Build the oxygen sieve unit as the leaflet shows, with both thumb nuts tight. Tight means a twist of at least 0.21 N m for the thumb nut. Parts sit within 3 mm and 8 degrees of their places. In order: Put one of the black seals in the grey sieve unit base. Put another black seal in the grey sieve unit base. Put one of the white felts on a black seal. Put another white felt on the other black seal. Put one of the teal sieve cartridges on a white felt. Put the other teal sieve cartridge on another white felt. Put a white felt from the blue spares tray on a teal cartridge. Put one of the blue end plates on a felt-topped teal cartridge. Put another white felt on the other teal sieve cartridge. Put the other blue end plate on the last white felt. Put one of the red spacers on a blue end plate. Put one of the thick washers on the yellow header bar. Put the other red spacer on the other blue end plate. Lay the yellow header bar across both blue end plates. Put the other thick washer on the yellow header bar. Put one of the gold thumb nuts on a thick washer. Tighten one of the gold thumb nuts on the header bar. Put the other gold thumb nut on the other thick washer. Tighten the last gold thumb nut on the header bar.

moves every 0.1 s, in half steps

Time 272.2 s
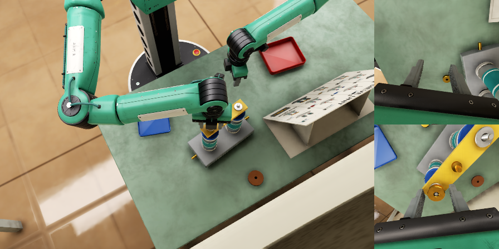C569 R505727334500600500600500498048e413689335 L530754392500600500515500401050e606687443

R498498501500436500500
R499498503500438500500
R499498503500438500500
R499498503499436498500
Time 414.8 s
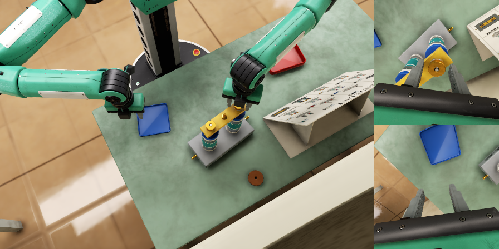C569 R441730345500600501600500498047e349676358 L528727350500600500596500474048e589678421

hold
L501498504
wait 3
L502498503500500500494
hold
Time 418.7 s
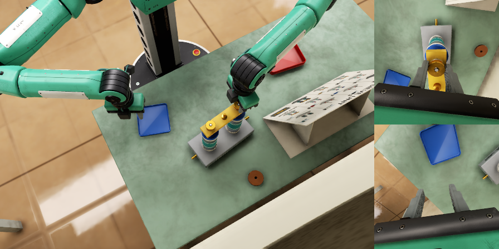C569 R441729345500600501600500498047e349676358 L528727351500600500541500409031e589676421

L501498502500582500500
L501498502500580500500
L501498502500580500500
L501498502500582500500
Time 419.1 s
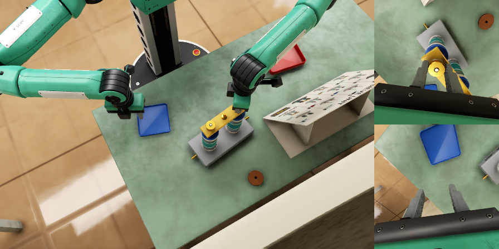C569 R441729345500600501600500498047e349676358 L528727351500600500483500401031e589675421

L499498503500582500500
L501498504500582500500
L501498504500582500500
L501498504500582500500
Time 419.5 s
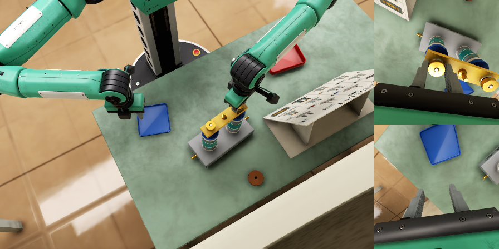C569 R441730345500600501600500498047e349676358 L528727351500600500430500428031e590674421

L499498503500582500500
L499498503500582500500
L499498503501580502500
L501498504501580502500
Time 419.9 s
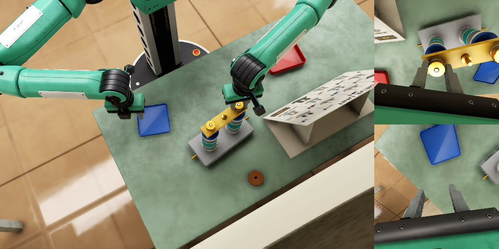C569 R441729345500600501600500498047e349676358 L528727351500600501401500487031e590674421

L501498504500582500500
L501498504500570500500
L501498504500538500500
L501498504500512500500
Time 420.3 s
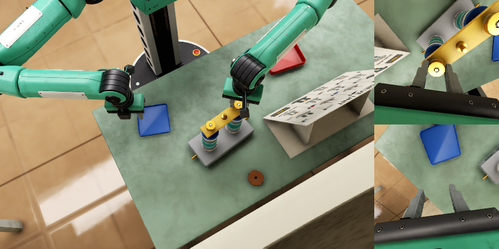C569 R441730345500600501600500498047e349676358 L528727351500600500404500526031e590673421

hold
hold
L501498504500500500517
hold
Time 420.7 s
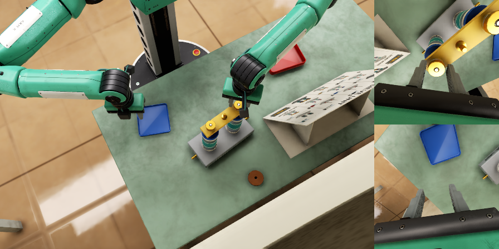C569 R441730345500600501600500498047e349676358 L528727351500600501404500527048e590673421

hold
L501500502
hold
hold
hold
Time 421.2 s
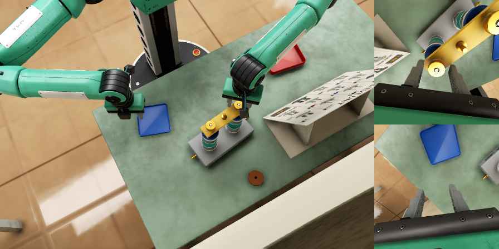C569 R441730345500600501600500498047e349676358 L528727351500600501404500527048e589673421

hold
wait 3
L501498502500500500494
hold
L501498504500500500494
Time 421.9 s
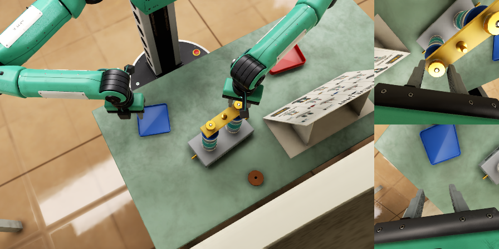C569 R441730345500600501600500498047e349676358 L528727351500600501404500527036e589673421

L501498504
L501498502498500501494
L501498502
L501498502500500500494
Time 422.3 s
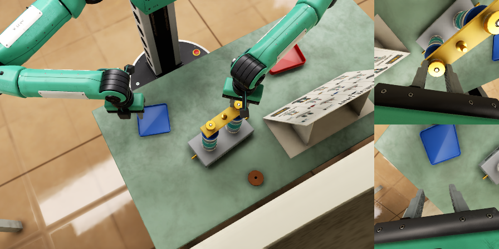C569 R441729345500600501600500498047e349676358 L528727351500600500404500527032e590673421

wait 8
L499498503
hold
hold
hold
hold
hold
hold
hold
L499498503500500500517
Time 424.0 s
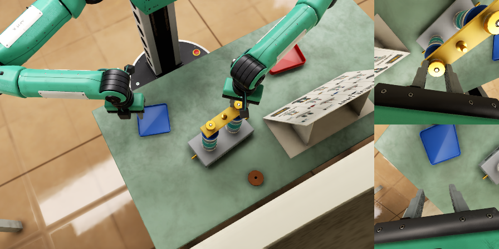C569 R441730345500600501600500498047e349676358 L528727351500600501404500527031e589673421

hold
hold
L502498503
hold
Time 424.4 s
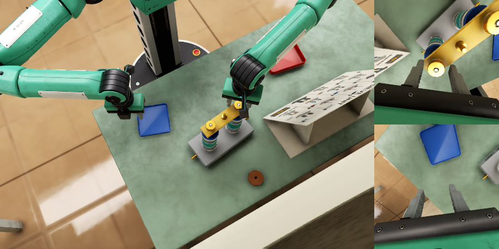C569 R441730345500600501600500498047e349676358 L528727351500600501404500527048e589673421

hold
hold
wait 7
L501498502500490500500
L501498502500466500500
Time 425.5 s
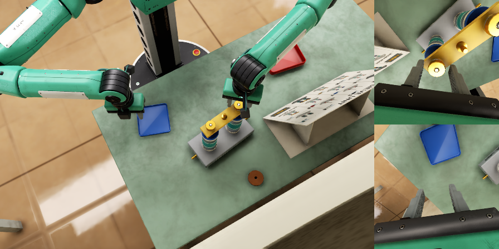C569 R441729345500600501600500498047e349676358 L528727351500600501402500521048e589673421

L501498504500446500500
L501498504500438500500
L499498503500438500500
L501498502500438500500
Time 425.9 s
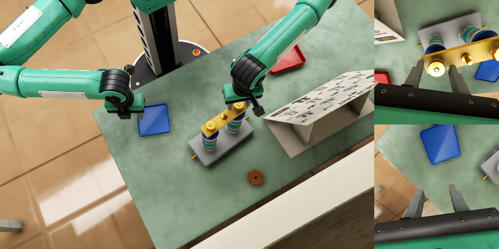C569 R441729345500600501600500498047e349676358 L528727351500600501403500477048e589674421

L499498503500436500500
L499498503500436500500
L499498503499438498500
L502498503499438498500
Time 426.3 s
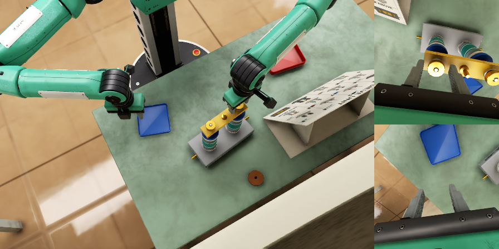C569 R441730345500600501600500498047e349676358 L528727351500600501420500440048e589674421

L501498504498436501500
L501498504498436501500
L502498503500438500500
L501498502500438500500
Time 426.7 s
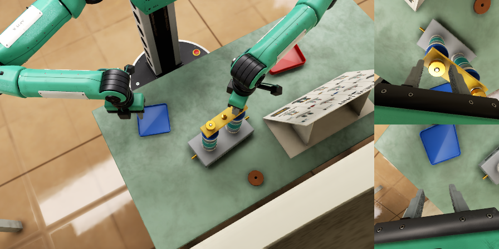C569 R441729345500600501600500498047e349676358 L528727351499600500461500408048e590675421

L501500502500436500500
L499498503500436500500
L499498503500438500500
L499498503500438500500
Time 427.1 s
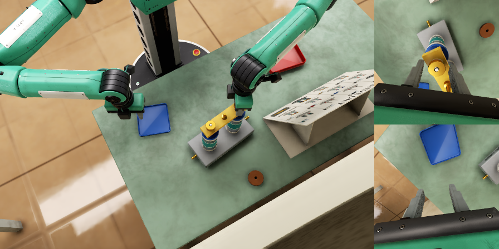C569 R441730345500600501600500498047e349676358 L528727351499600500506500400048e589676421

L501498502500438500500
L502498503500436500500
L502498503500436500500
L502498503499438498500
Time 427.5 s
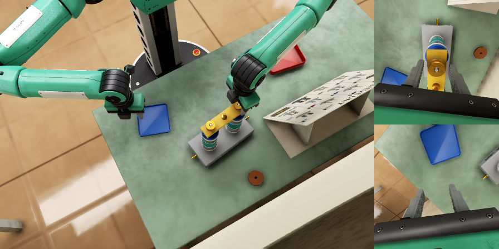C569 R441730345500600501600500498047e349676358 L528727351499600500545501411048e590676421

L499498503499438498500
L499498503498436501500
L499498503498436501500
L499498503500438500500
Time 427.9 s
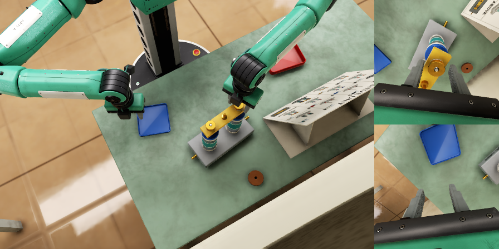C569 R441730345500600501600500498047e349676358 L528727351500600499584500445048e590677421

L499500503500438500500
L499500503500446500500
L502498503500470500500
hold
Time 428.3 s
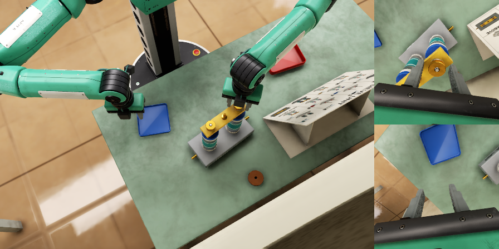C569 R441730345500600501600500498047e349676358 L528727350500600500596500473048e589678421

hold
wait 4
L499498503500500500494
hold
hold
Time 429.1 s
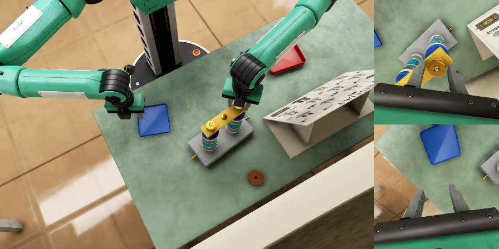C569 R441730345500600501600500498047e349676358 L528727350500600500596500473042e589678421

L502498503500500500494
hold
L501498504500500500494
hold
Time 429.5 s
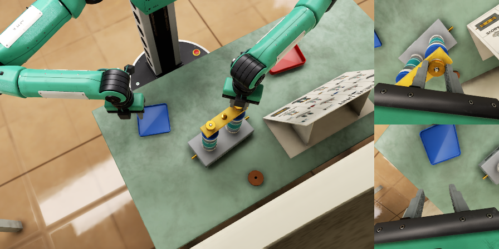C569 R441730345500600501600500498047e349676358 L528727351500600500596500473032e589678421

L499498503500500500494
hold
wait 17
L502498503500504500500
L502498503500516500500
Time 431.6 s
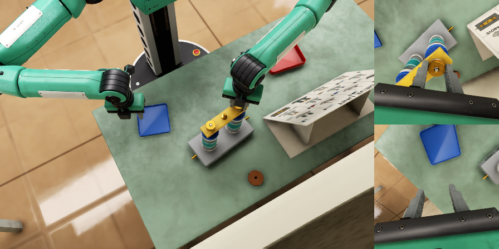C569 R441730345500600501600500498047e349676358 L528727351500600500596500472031e589677421

L502498503498528501500
L499498503498532501500
L499498503500532500500
L499498503500532500500
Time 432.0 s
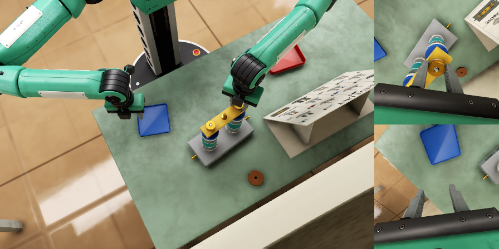C569 R441729345500600501600500498047e349676358 L528727351499600500588500452031e589677421

L499498503500532500500
L502498503500530500500
L502498503500530500500
L502498503500532500500
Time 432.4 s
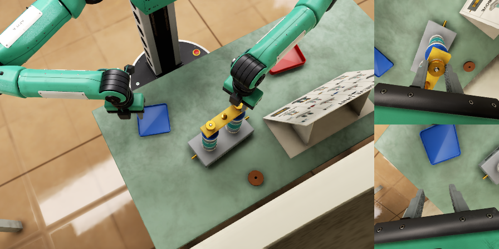C569 R441730345500600501600500498047e349676358 L528727351500600500575500434031e590677421

L501498504500532500500
L499498503500532500500
L499498503500532500500
L499498503500532500500
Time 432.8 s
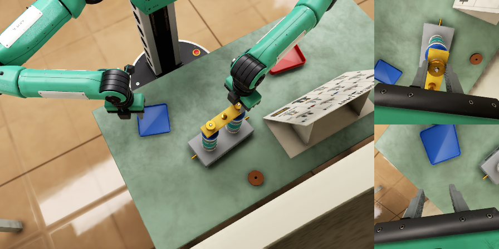C569 R441729345500600501600500498047e349676358 L528727351500600500557500418031e589676421

L502498503500532500500
L502498503498530501500
L502498503498530501500
L499498503500532500500
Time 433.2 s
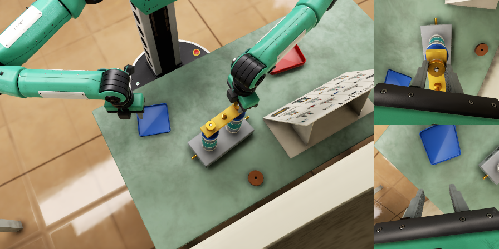C569 R441730345500600501600500498047e349676358 L528727351499600500537500407031e590676421

L499498503500528500500
hold
L499498503500504500500
hold
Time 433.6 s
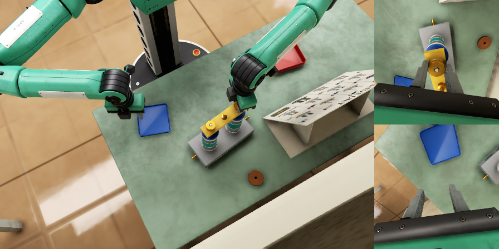C569 R441729345500600501600500498047e349676358 L528727351499600500525500403031e590676421

hold
L502498503500512500500
L502498503500540500500
L502498503500564500500
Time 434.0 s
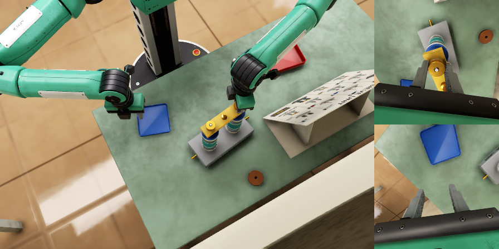C569 R441730345500600501600500498047e349676358 L528727351499600500506500400031e590676421

L499498503500574500500
L499498503500576500500
L499498503500576500500
L499498503500576500500
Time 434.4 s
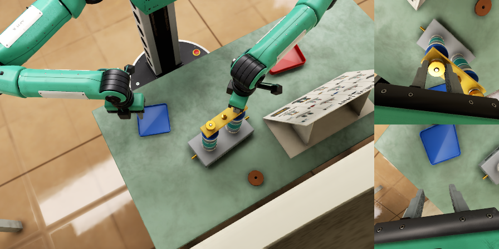C569 R441729345500600501600500498047e349676358 L528727351500600500459500409031e589675421

L502498503500576500500
L502498503500578500500
L502500503500578500500
L501500504500576500500
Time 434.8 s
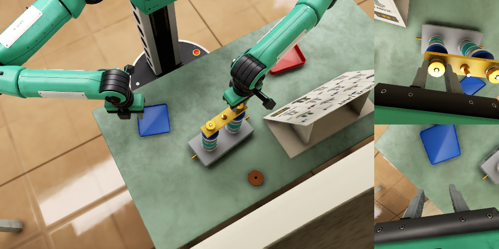C569 R441730345500600501600500498047e349676358 L528727351500600500417500445031e590674421

L501500504500576500504
L499498503500570500500
L499498503500550500504
L499498503500534500500
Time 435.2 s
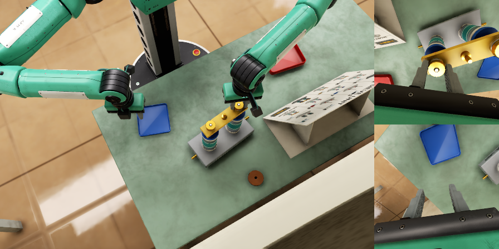C569 R441730345500600501600500498047e349676358 L528728351500600501401500489032e589674421

L499498503500526500500
L499498503500526500500
L499498503500526500500
L501498502500524500500
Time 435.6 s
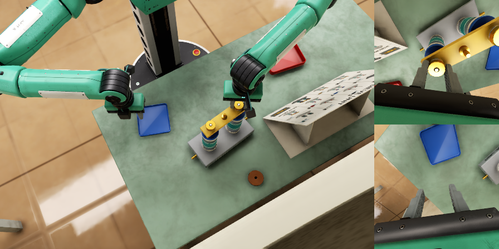C569 R441729345500600501600500498047e349676358 L528728351500600501401500510031e589674421

L501498502498526501500
L499498503498526501500
L501498504500522500500
hold
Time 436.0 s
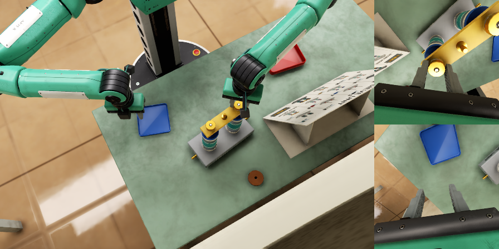C569 R441729345500600501600500498047e349676358 L528728351500600501403500526032e590673421

L501498502500504500500
hold
hold
L501498502500500500517
hold
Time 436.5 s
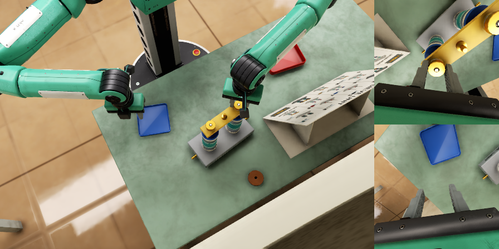C569 R441729345500600501600500498047e349676358 L528728351500600501404500526041e589673421

hold
L501498504
hold
hold
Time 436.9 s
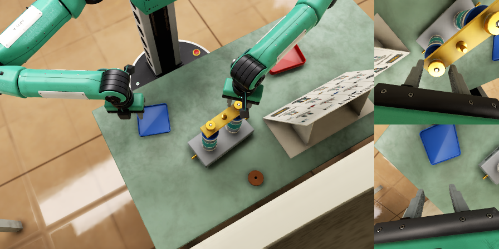C569 R441730345500600501600500498047e349676358 L528728351500600501404500526049e589673421

hold
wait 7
L499498503500490500500
L499498503500466500500
L499498503500446500500
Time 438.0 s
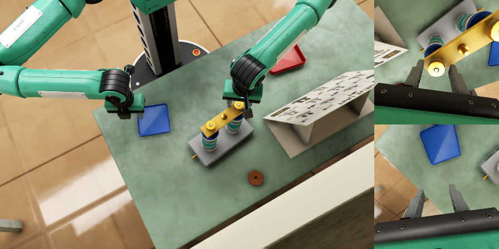C569 R441730345500600501600500498047e349676358 L528728351500600501401500511049e589673421

L502498503500438500500
L502498503500436500500
L501498504500438500500
L499498503500438500500
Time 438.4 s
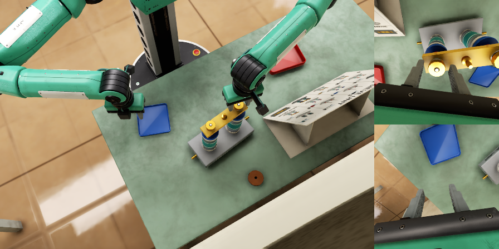C569 R441730345500600501600500498047e349676358 L528727351499600501406500465049e589674421

L499498503500436500500
L501498502499436498500
L501498502499438498500
L501498504498438501500
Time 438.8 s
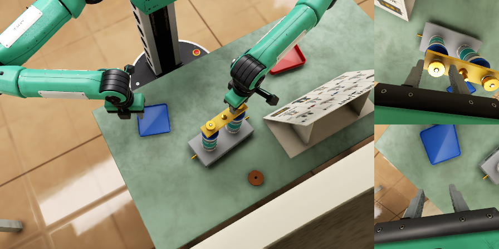C569 R441730345500600501600500498047e349676358 L528727351500600501428501431049e589674421

L501498504498436501500
L501498504500436500500
L499498503500438500500
L500500500500438500500
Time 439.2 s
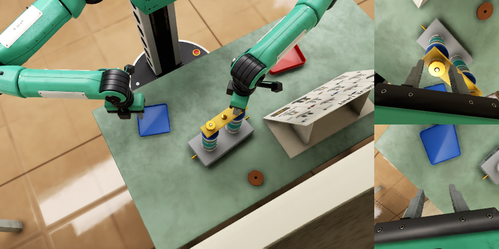C569 R441730345500600501600500498047e349676358 L528728351499600500472500404049e590675421

L501498502500436500500
L502498503500436500500
L501498504500438500500
L499498503500438500500
